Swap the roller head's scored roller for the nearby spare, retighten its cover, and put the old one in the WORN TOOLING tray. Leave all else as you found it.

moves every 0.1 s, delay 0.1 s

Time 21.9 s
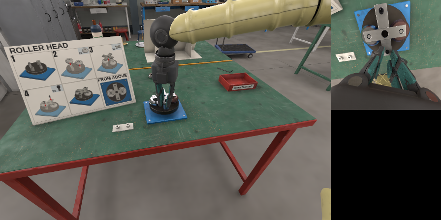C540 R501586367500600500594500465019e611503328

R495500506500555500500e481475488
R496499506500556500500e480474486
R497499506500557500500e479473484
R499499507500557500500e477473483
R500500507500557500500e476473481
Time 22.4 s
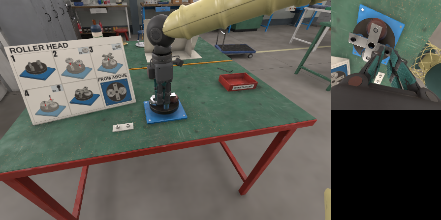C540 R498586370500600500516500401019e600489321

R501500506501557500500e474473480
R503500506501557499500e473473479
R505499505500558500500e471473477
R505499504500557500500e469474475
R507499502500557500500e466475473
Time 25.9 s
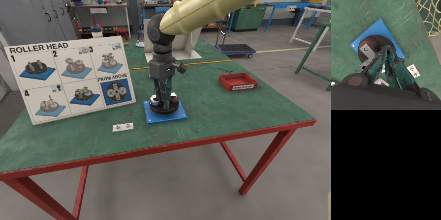C540 R499586373501600501443501418008e589477312

R498500492499442501500e529530521
R500500492499442501500e527530520
R501500492499442501500e525529518
R503500493499443500500e523529516
R504500493499445500500e521528514
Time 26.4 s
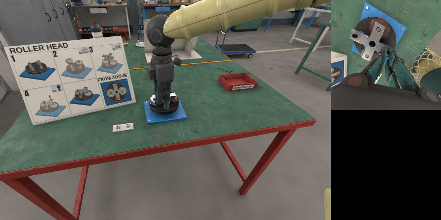C540 R499586369500600501547501412008e603492322

R505500494499445500500e519527513
R506500496499445500500e517527513
R506500497499446500500e515526512
R506500499499447500500e513525511
R505500500499447499500e511523510
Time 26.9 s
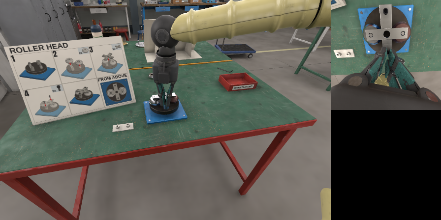C540 R502586367500600501600500495008e613506329

R505500502499448499500e510522509
R504500503500452500500e509520508
R502500502500470500500e506513505
R500500501500489500500
hold
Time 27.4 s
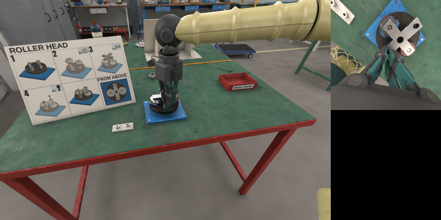C540 R504586368500600500575500566008e618517333

hold
R499500500500501500515
R499500500500501500511
R499500500500500500500
hold
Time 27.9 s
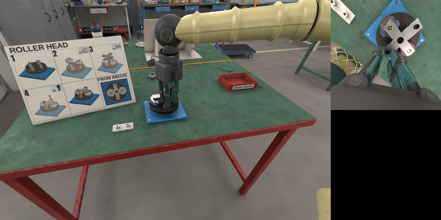C540 R504586369500600500575500566019e619517333

R499500499500504500500
R497499498500522500500
R495499497500541500500
R494499497500550500500e490479492
R494499498500553500500e489480493
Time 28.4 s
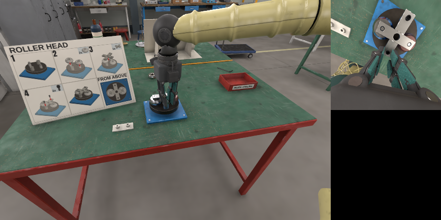C540 R503586368500600500595500530019e617512332

R493500500500554500500e487478492
R493500501500553500500e485477490
R494499503500554500500e484476489
R495499504500555500500e483475488
R495499504500555500500e481474487
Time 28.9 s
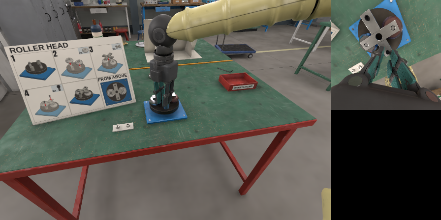C540 R499586369500600500575500434019e609500327

R496499505500556500500e480474486
R497499507501556500500e479474485
R499500507501557499500e477473483
R501500507500558500500e476473481
R502499506500558500500e475473479
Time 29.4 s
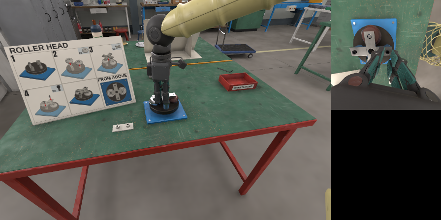C540 R498586372500600500478500403019e598486319

R504499506500557500500e473473478
R505500505500557500500e471473476
R506499503500557500500e469474475
R507499502500557499500e467475474
R507499500500557499500e464476473
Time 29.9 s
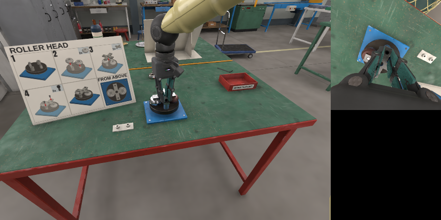C540 R501586374500600500403500475019e582472307

R507500499500557500500e461478471
R506500497501557500500e458480471
R506500496500558499500e455482471
R505499495500557499500e452485471
R504500494500557500500e450488471
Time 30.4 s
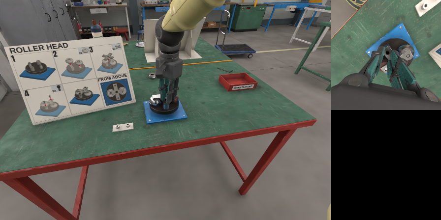C540 R504586373500600500433500575019e561460292

R503499495500546500500e458492477
R501499497500523500500e479497489
hold
hold
hold
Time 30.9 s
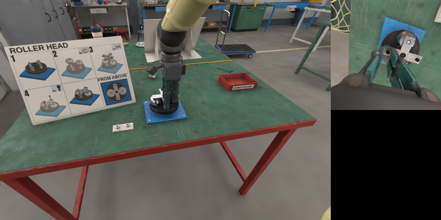C540 R505586372500600500481500598019e544457283

hold
R500500500500500499481
hold
hold
hold
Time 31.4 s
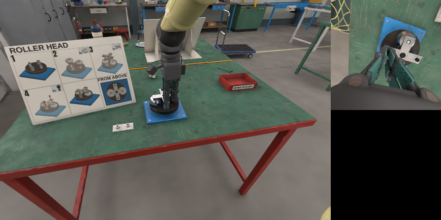C540 R506586372501600500481500598008e544457283

R499500499500497500500
R498500502500478500500
R496501504500455500500e543508524
R494501505499444501500
R493501505499442502500
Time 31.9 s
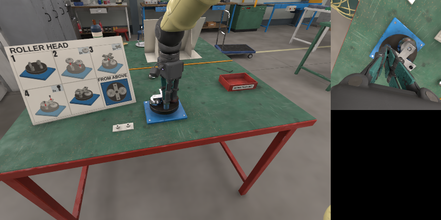C540 R505586373502600500441501580008e551458287

R492501503499442501500
R491501502500442501500e546521531
R491501500499442502500e547525532
R491501499499443502500e543526530
R492501497500442501500e539527528
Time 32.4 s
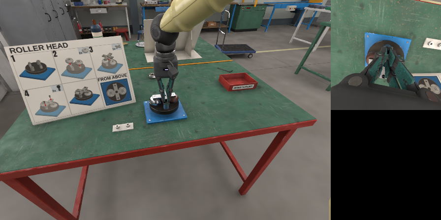C540 R501586375501600500401501485008e576468303

R492501496500442501500e536528527
R494501494499443502500e534529525
R495501494499442502500e532530524
R497501493499441501500e529530523
R498501492499442501500e527530521
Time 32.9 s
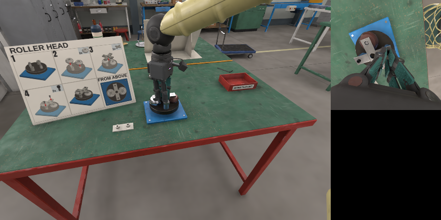C540 R498586372501600501469501405008e593482316

R500501492499443501500e525530519
R501501492499441501500e524530517
R503501493499442500500e522530516
R504501495499444500500e520529515
R505501496499445500500e519528514
